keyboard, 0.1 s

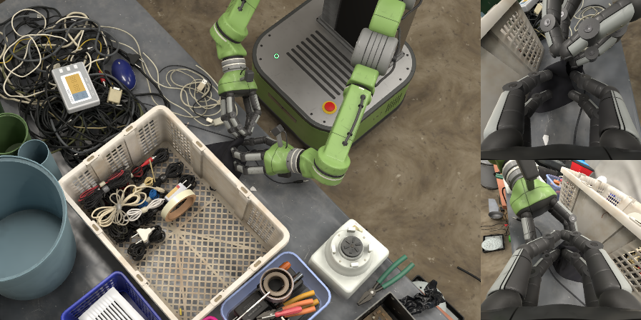R 26 1710 844, 15 35 -92, -90 -34 -27, 0, tips 18 -5 147, 18 5 148, -18 7 149, -18 -7 149. L 23 1755 805, -81 48 34, 56 45 70, 26, tips 18 21 147, 18 -21 146, -18 -21 146, -18 21 146. Camera 1795, 1 91 41, 100 -1 0

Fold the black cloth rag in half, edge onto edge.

L> d1 r1 s2 k1 e2 x1
